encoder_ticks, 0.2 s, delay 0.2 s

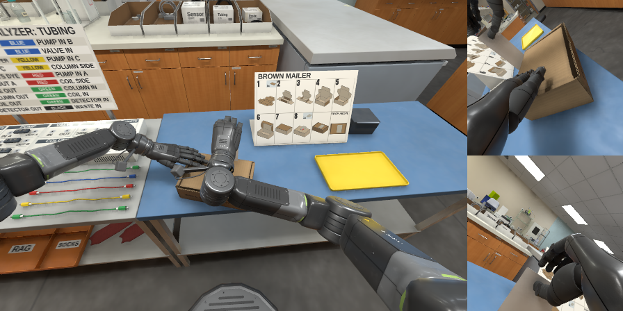R joints 48 11 -72 105 138 90 -106, 542 2 1005, 80 -13 -59, 58 -9 81, 24, tips 15 26 124, 22 65 126, 4 65 125, -13 65 122, -27 67 109. L joints 77 42 -96 69 135 -55 -84, 516 175 844, 1 -17 -98, -2 98 -17, 31, tips 55 -104 75, 27 -144 97, 4 -155 100, -18 -145 98, -40 -123 85. Torso joints 307. Base. Head -3 46. Camera 88 -2 1397, 67 -4 -74, -5 -100 0
2596,2173,1233,3238,3623,3067,847,24,15,26,124,22,65,126,4,65,125,-13,65,122,-27,67,109,2922,2531,956,2838,3585,1418,1087,31,55,-104,75,27,-144,97,4,-155,100,-18,-145,98,-40,-123,85,307,0,0,2048,2016,2570

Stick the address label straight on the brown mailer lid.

2592,2175,1232,3217,3620,3049,863,24,15,26,124,22,66,126,4,64,126,-13,65,122,-28,67,109,2922,2531,956,2838,3585,1418,1087,30,55,-103,75,27,-144,97,4,-153,102,-18,-145,98,-40,-123,85,307,0,0,2048,2014,2569
